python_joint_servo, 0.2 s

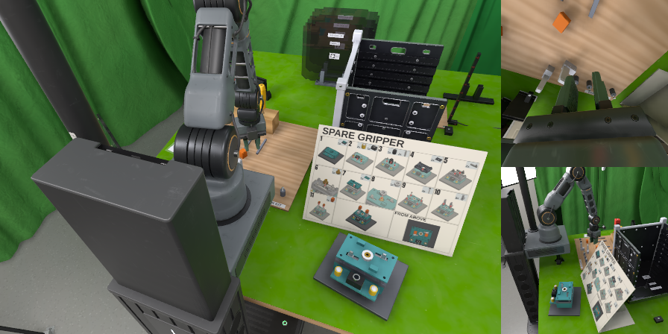R joints -8 35 130 0 15 -23, 385 48 126, -1 0 -100, 52 -85 0, 27. Torso joints 592. Base. Camera -363 -300 851, 63 31 -71, 37 -93 -7
arm.servo_j([-0.148, 0.614, 2.272, -0.004, 0.263, -0.397])
arm.gripper.move(0.027)
torso.move(0.592)
base.move(0.000, 0.000, 0.000)

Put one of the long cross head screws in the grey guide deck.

arm.servo_j([-0.156, 0.654, 2.263, -0.012, 0.223, -0.381])
